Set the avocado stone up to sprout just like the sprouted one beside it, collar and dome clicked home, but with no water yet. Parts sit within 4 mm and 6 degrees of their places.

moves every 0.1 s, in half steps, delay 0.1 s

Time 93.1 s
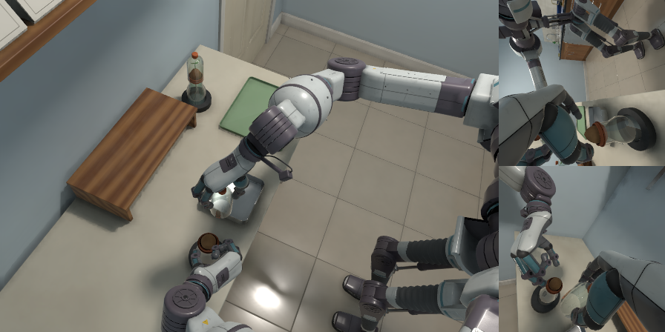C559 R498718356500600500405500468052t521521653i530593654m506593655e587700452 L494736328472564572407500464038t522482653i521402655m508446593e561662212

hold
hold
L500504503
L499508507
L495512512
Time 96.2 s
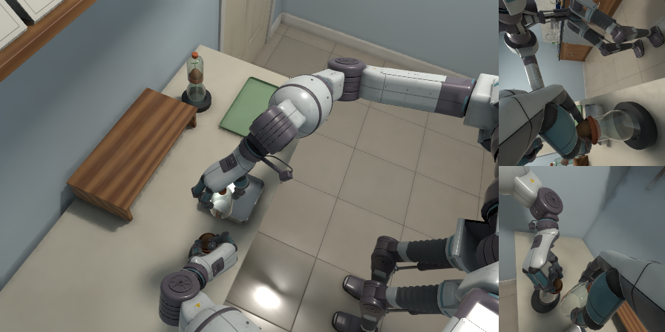C559 R498717356500600499405500468052t522521653i530593654m506593655e588700452 L492744336473564572407500464019t521470653i523417655m509446593e554664219

Lt501488498i502510498
Lm500500496
Lm500500496
Lm500500496
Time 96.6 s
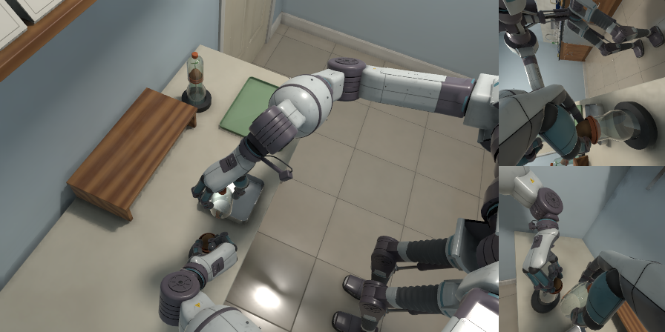C559 R498718356500600499405500468052t522521653i530593654m506593655e587700452 L491744336473564572407500464016t521468653i523417654m509446588e554664219

Lm500500496
hold
Lm500500496
L501498499
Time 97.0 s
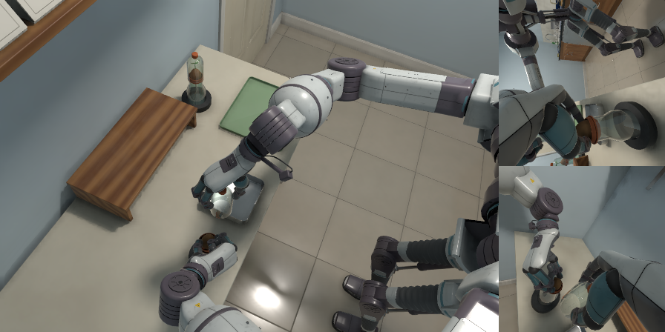C559 R498718356500600499405500468052t522521653i530593654m506593655e587700452 L492743336473564572407500464016t521468653i523417654m509446584e554664219

L500496500499500499500m500500497
L500496500500500497500
L499498501498500496500i501511498m500499498
L499500501497500495500e493490507
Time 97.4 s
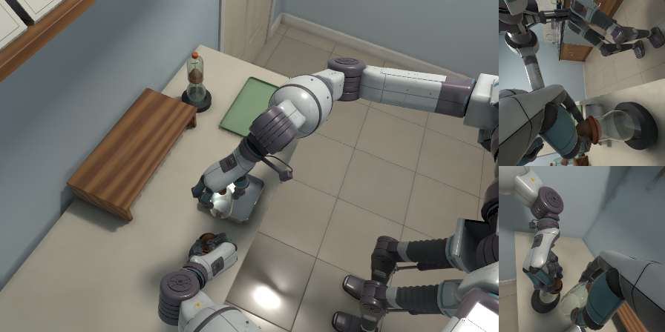C559 R498717356500600499405500468052t522521653i530593654m506593655e587700452 L492743336474565571407501464016t522468653i523417655m509446580e554664220

L499498501497500495500
L499498501498500493500
L499500501498500493500
L499500501497500495500
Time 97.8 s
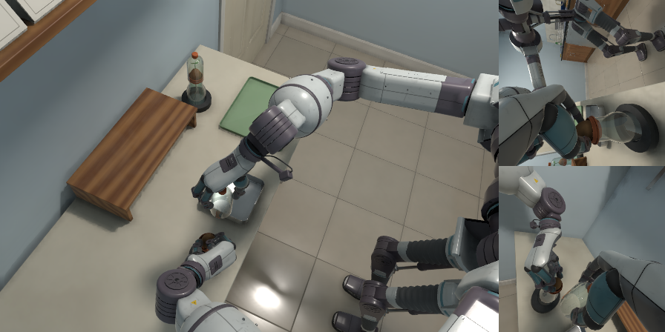C559 R498718356500600500405500468052t522521653i530593654m506593655e588699452 L491743336477568570407505464017t522468653i523417655m509445579e552662222

L497500500497500495500
L500498500497500495500
L500500500497500495500
L499500501498500496500
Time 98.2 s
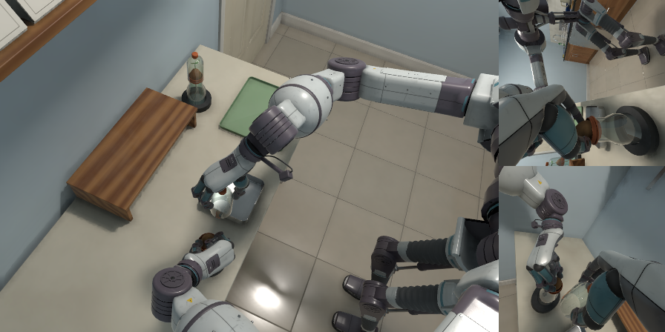C559 R498718356500600500405500468052t522521653i530593654m506593655e588699452 L491743336480570568407508464017t522468653i523417655m509445579e551662223

L499502501500500497500
L500504500
hold
hold
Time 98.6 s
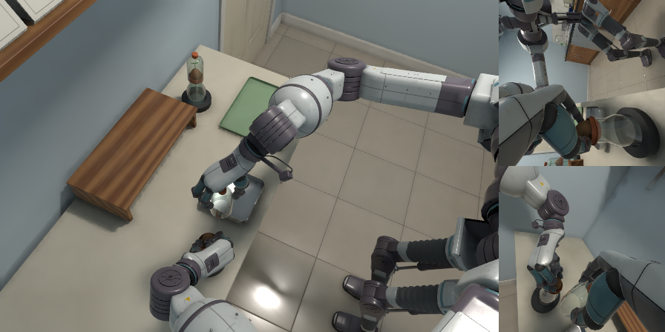C559 R498717356500600500405500468052t522521653i530593654m506593655e588699452 L491743336481571568407509464017t521468653i523417655m509445579e550662223

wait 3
L500502500t501495499i501505499
Lt500499500i500501500
Lt500501500i500499500
hold
Lt501501500i500499500
Li500499500
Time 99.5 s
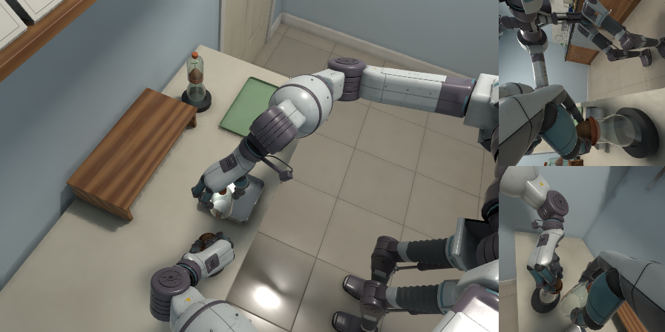C559 R498718356500600499405500468052t522521653i530593654m506593655e588700452 L491743336481571568407509464020t521470653i523416655m509445579e550662223

Lt500505500i499494500m500500501
Lt501509500i499491500m500501506
Lt501514500i499489500m500500507
Lt501513500i499490500m500500508
Lt500506500m500500508
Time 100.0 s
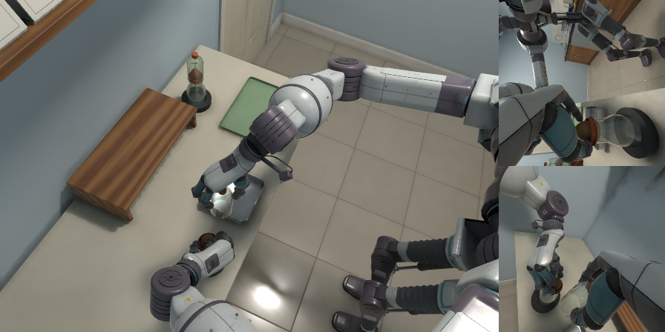C559 R498718356500600499405500468052t522521653i530593654m506593655e588699453 L491744336481571568407509464035t522481653i522405655m509446585e550662223

Lt500501500
Lt500498500m500500504
hold
hold
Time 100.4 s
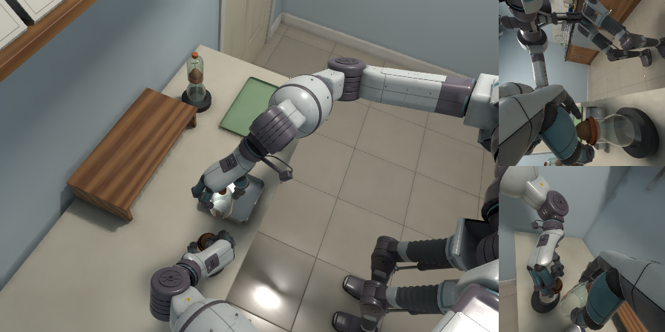C559 R498717356500600499405500468052t522521653i530593654m506593655e588699452 L491744336481571568407509464040t522483653i521401655m509446593e550662223

hold
L502492494
L505484486
L507474474
L509470468
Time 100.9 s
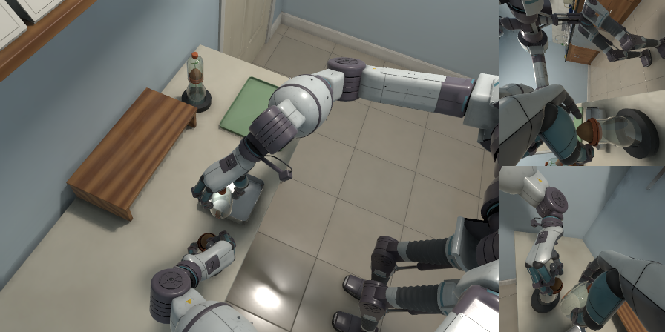C559 R498718356500600499405500468052t522521653i530593654m506593655e588699453 L492741333481571568407509464040t522483653i521401655m509446593e552662221

L517466459500496500500
L524466455501490501500
L530478457503482505500
L533494465503478508500
